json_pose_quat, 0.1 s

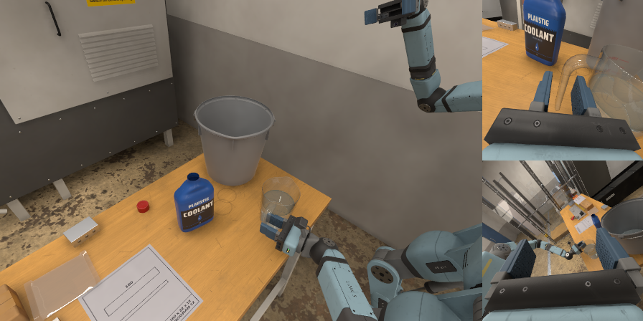R 565 -162 599, 19 98 -7, 88 -20 -43, 94. L 543 330 89, 98 17 -3, 17 -98 3, 32. Camera 353 743 703, 46 -61 -65, -76 -65 8
{"right": {"position": [0.565, -0.162, 0.599], "rotation": [0.540, -0.653, -0.330, -0.416], "gripper": 0.094}, "left": {"position": [0.543, 0.330, 0.089], "rotation": [0.048, -0.715, -0.074, -0.694], "gripper": 0.032}}

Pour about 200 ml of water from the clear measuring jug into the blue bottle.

{"left": {"position": [0.549, 0.332, 0.090], "rotation": [0.048, -0.716, -0.073, -0.693]}}
